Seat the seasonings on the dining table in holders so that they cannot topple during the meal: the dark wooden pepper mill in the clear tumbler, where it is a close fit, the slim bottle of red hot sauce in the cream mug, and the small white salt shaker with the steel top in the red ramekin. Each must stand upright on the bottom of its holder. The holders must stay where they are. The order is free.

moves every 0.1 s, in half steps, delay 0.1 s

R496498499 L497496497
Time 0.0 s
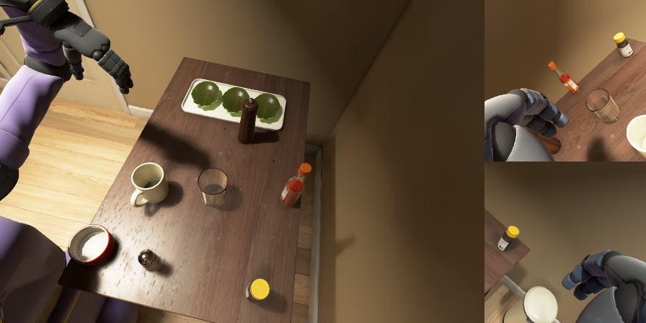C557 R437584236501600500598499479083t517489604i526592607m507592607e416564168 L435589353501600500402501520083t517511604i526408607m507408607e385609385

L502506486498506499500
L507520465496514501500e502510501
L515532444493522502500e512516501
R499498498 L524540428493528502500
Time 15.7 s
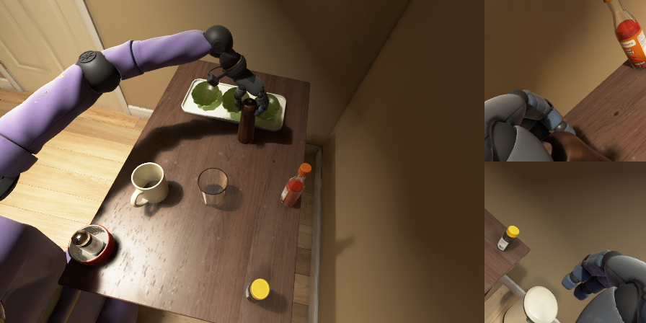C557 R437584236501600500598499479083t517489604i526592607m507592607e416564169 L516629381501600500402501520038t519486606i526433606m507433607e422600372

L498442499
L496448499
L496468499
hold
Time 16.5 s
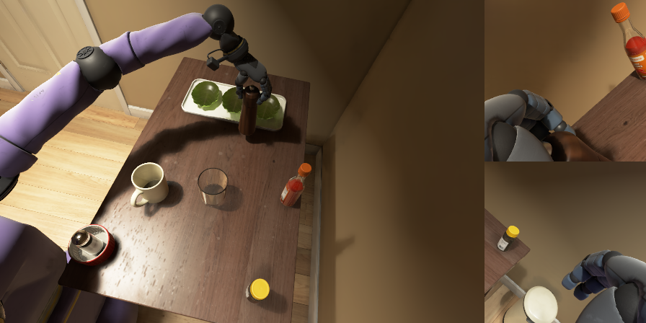C557 R437584236501600500598499479083t517489604i526592607m507592607e416564169 L516619381501600500402501520038t518486606i526433606m507433607e425595370

L479474455500494500500
L471466438500492500500
L466462425500490500500
L466460418500490500500
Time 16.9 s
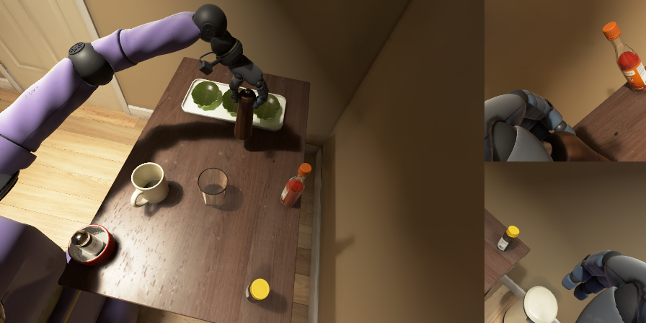C557 R437584236501600500598499479083t517489604i526592607m507592607e416564169 L512614371501600500401501515038t518486606i526433606m507433607e420596373

L466458418500490500500
L466458420500488500500
L464460420500488500500e503492497
L462468417500490500500
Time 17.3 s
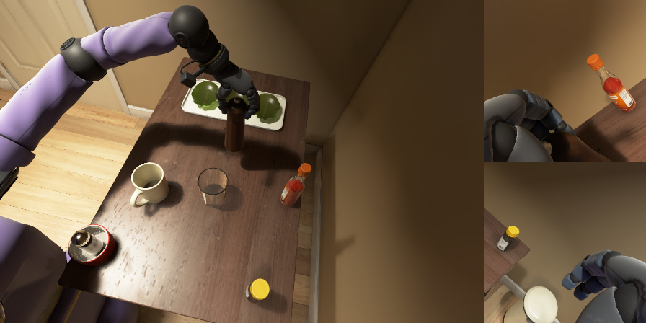C557 R437584236501600500598499479083t517489604i526592607m507592607e416564169 L504606353501600501400501506038t518486606i526433606m507433607e416594375

L463478415500490500500
L463484415498488499500
L466488420498488501500
L472494436499492502500
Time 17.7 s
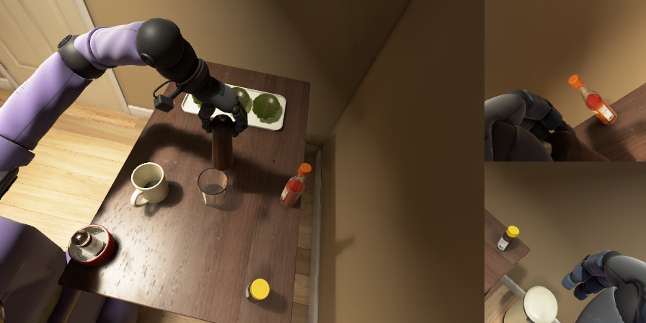C557 R437584236501600500598499479083t517489604i526592607m507592607e416564169 L497602335502600501400502497038t518486606i526433606m507433607e416592374

L479496455500494500500
L486496475
hold
hold
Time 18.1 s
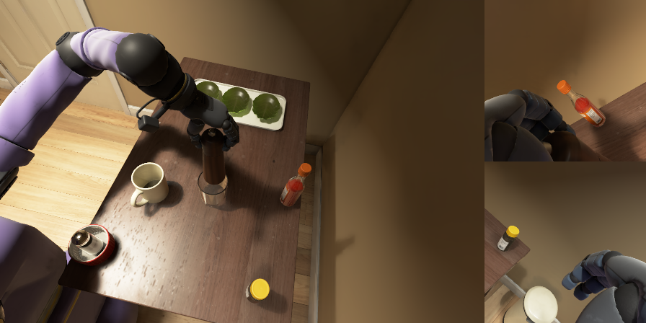C557 R437584236501600500598499479083t517489604i526592607m507592607e416564169 L493602327501600501400501493038t518486606i526433606m507433607e418589372

hold
Lt499462486
L497500497
L493522494
L490548491
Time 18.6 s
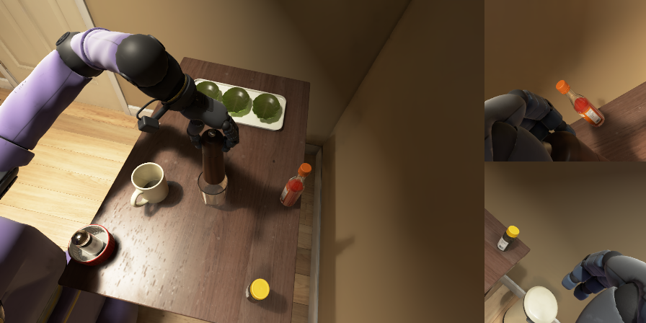C557 R437584236501600500598499479083t517489604i526592607m507592607e416564169 L493603327501600500400501494038t517486606i526433607m507433607e418589372

L491566495
L494572498e494536513
L496566499
L497556497
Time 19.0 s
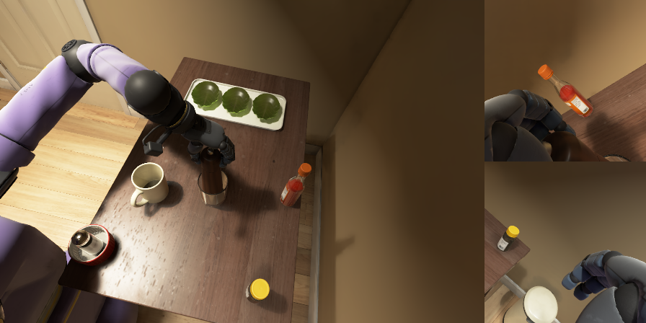C557 R437584236501600500598499479083t517489604i526592607m507592607e416564169 L492618326501600501400501494038t517486606i526433607m507433607e416596375

L497542497
L497528497
L497512497
hold
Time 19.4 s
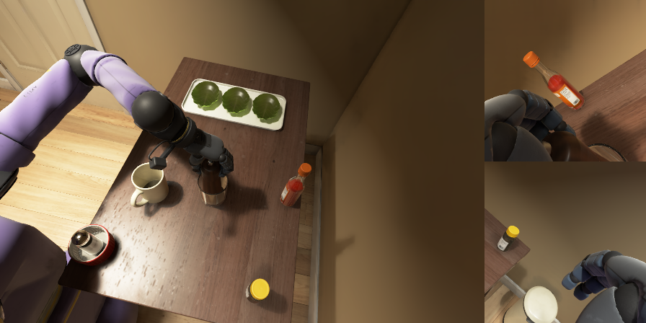C557 R437584236501600500598499479083t517489604i526592607m507592607e416564169 L492627326502600500400502494038t517486606i526433606m507433607e414600377

hold
L498502499t500470491i500521493m500512497
Lt499489498i500507498m500504499
Lt500501500i500499500m500499500
Lt500503500i500497500m500497500
Lt500505500i500495500m500495500
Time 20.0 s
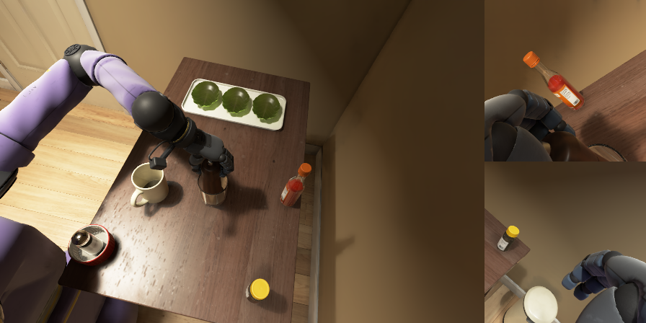C557 R437584236501600500598499479083t517489604i526592607m507592607e416564169 L492627326502600500400502494041t517489606i526432606m507432606e414600377

Lt500510500i500491500m500489500
Lt500508500i500495500m500489500
Lt500504500m500495500
Lt500499500m500501500
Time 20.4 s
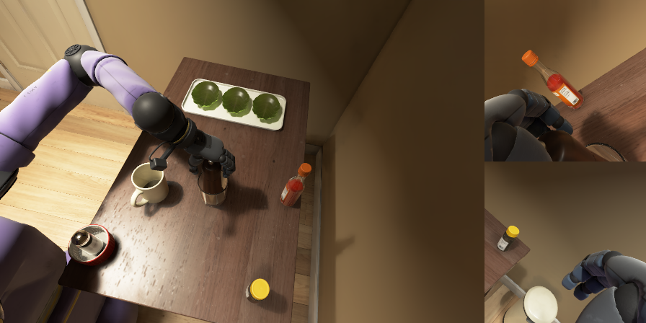C557 R437584236501600500598499479083t517489604i526592607m507592607e416564169 L492628326501600500400501494058t517497606i526423607m507423607e414600377

hold
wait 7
L498470499t500512500i500488500m500488500
L500438500t500516499i500483500m500484500
L505414497498498499500i500485500m500485500
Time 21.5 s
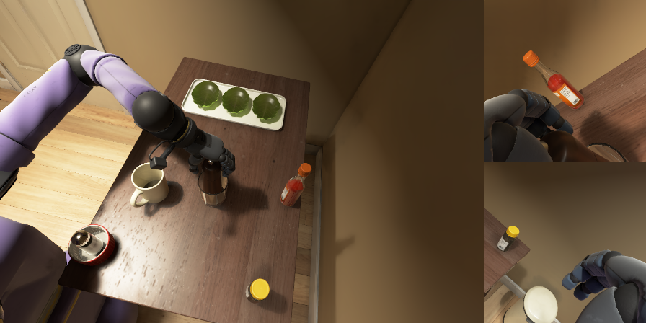C557 R437584236501600500598499479083t517489604i526592607m507592607e416564169 L492626326501600501400501494059t517497606i526423607m507423607e414599376

L517408498498494499500e527462476
L552434499492486500500
L587468501486476498500
L603488503485470496500
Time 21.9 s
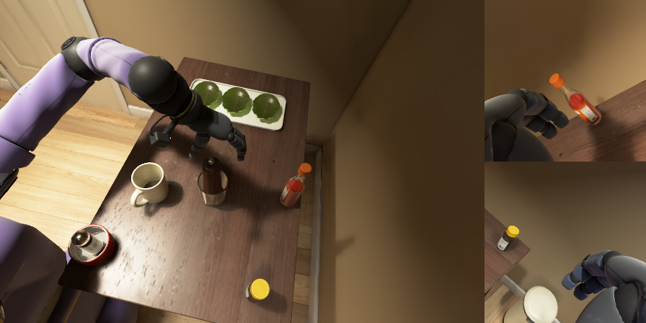C557 R437584236501600500598499479083t517489604i526592607m507592607e416564169 L498609326501600497401501488083t517511604i526408607m507408607e420591372

L605496503483470493500e559482450
L605500501483470493500
L606504499484470491500
L604504499486470492500
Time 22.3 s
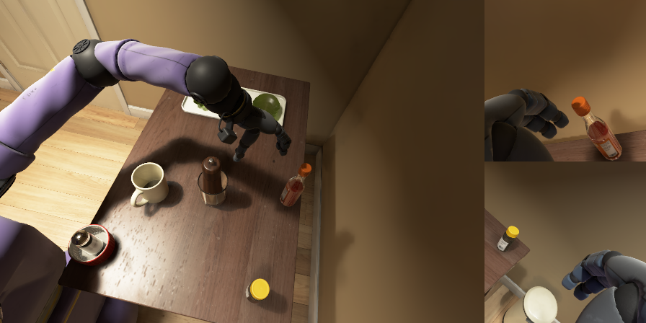C557 R437584236501600499598499479083t517489604i526592607m507592607e416563169 L521607326506599485406500466083t517511604i526408607m507408607e432586360

L599500502486472490500
L579500500488478491500
L556500499491484494500
L529498500497490495500
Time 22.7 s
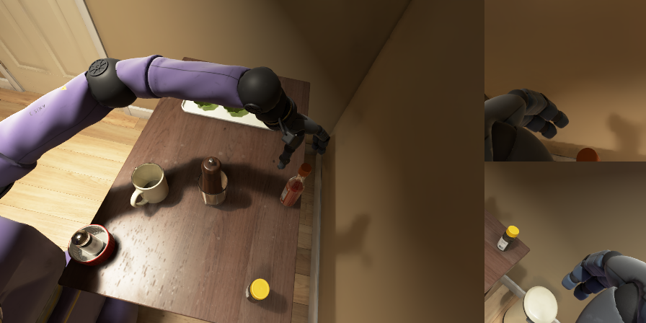C557 R438584236501600500598499479083t517489604i526592607m507592607e416563168 L543608326515596476414500448083t517511604i526408607m507408607e444585345

hold
L498498499
hold
hold
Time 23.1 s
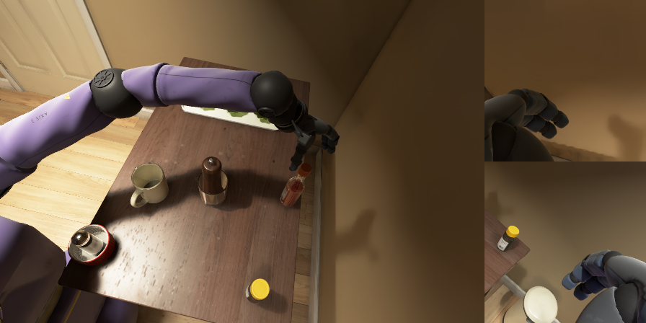C557 R437584236501600500598499479083t517489604i526592607m507592607e416563169 L547609327518595475417501444083t517511604i526408607m507408607e447585340

hold
hold
L494496498
hold
L494496498
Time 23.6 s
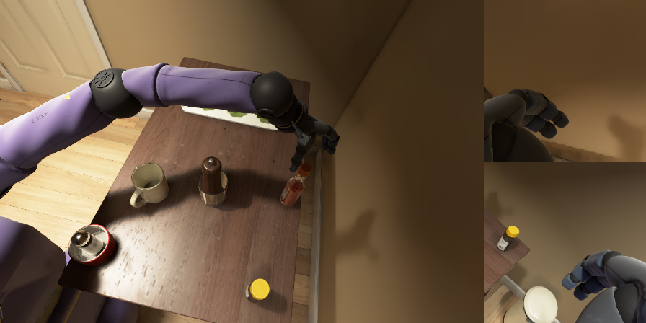C557 R437584236501600500598499479083t517489604i526592607m507592607e416563168 L547609326518595476417501444083t517511604i526408607m507408607e447585340

hold
hold
L494518498t500490502i500506500m500506500
L494540500t500484502i500512500m500512500
L494554500t500485501
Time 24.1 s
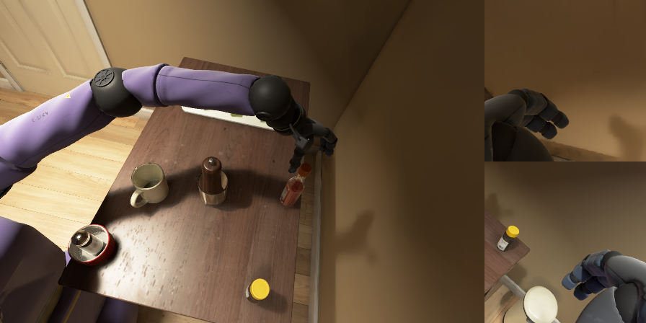C557 R437584236501600500598499479083t517489604i526592607m507592607e416563168 L547612326518595476417501444081t517507605i526411607m507411607e446586341

L494552498t500489500i500511500m500511500e502532515
L495544497t500491500i500511500m500511500
L497534497t500494500i500511500m500511500
L495514497t500492500i500503500m500501500
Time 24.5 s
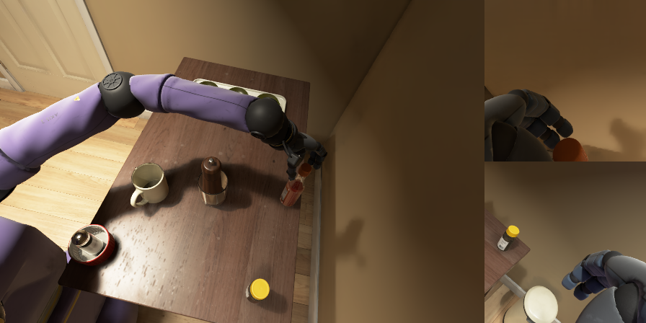C557 R438584236501600500598499479083t517489604i526592607m507592607e416564169 L547624326518595476417501444051t517492606i526425607m507425607e446591346

Lt501481497i500509498m500504499
Lt500496499i500505499m500503499
Lt501488498i500514498m500509499
Lt500500501i500504501m500504501
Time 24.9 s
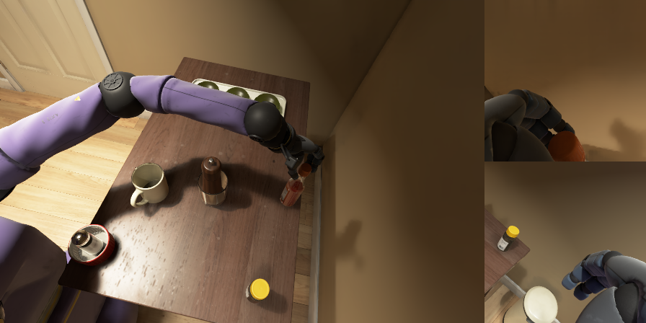C557 R437584236501600500598499479083t517489604i526592607m507592607e416564169 L546625326518595476417501444033t517480605i526432606m507432606e446592347

L496496499t500500501i500504501m500504501
Lt499501501i500504501m500504501
Lt500498500i500505500m500505500
Lt500497500i500506500m500506500
Lt500496500i500506500m500506500
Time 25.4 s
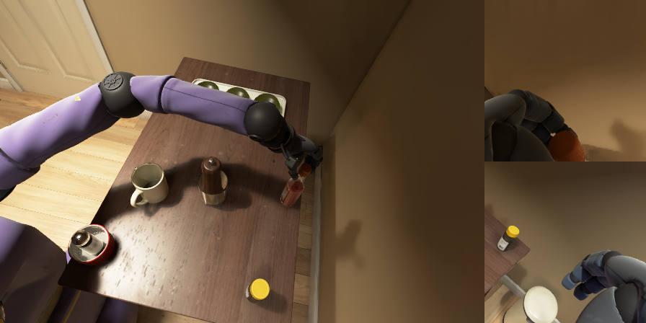C557 R437584236501600500598499479083t517489604i526592607m507592607e416564169 L546625326518595476417501444024t517479606i526439607m507439607e446592347

Li500506500m500506500
Lt500497500i500501500m500506500
Lt500502500m500506500
Lm500506500
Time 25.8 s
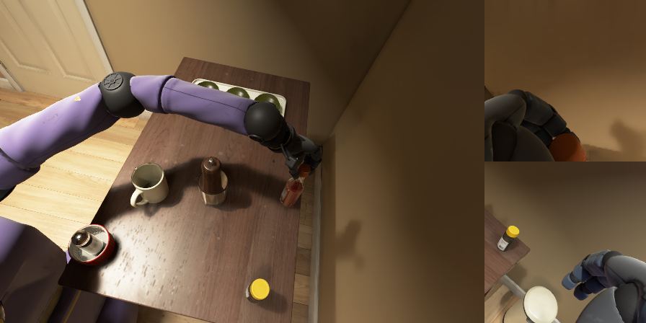C557 R437584236501600500598499479083t517489604i526592607m507592607e416564169 L546625326518595476417501444017t517477606i526444607m507444607e446592347

Lm500507499
hold
Lt500499500m500507499
hold
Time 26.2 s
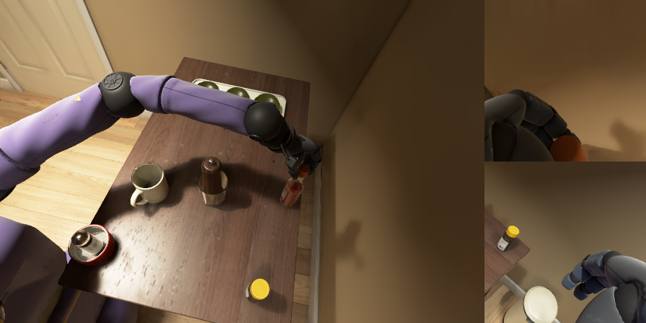C557 R437584236501600500598499479083t517489604i526592607m507592607e416564169 L546625326518595476417501444018t517479606i526446607m507446607e446592347

Lm500504500
Lt501483496i500511496m500506498
Lt503470489i500519490m500511495
Lt505462482i500526485m500515493
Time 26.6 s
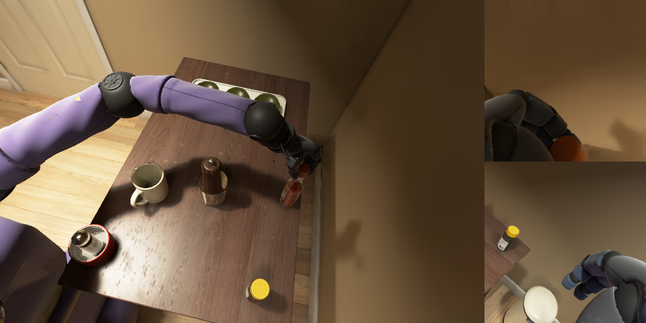C557 R437584236501600500598499479083t517489604i526592607m507592607e416564169 L546625326518595476417501444016t516478606i526447607m507447607e446592347

Li500525485
Li500526485m500515493
Lt508467484i500524486
Lt507473489i500520489m500512495
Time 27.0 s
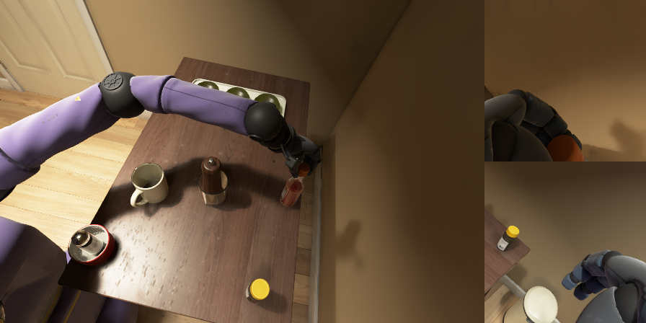C557 R437584236501600500598499479083t517489604i526592607m507592607e416564169 L546625326517595476417501444011t514475605i526448606m507448606e446592347

Lt507474490i500519490m500511495
Lt507474490
L499496498
hold
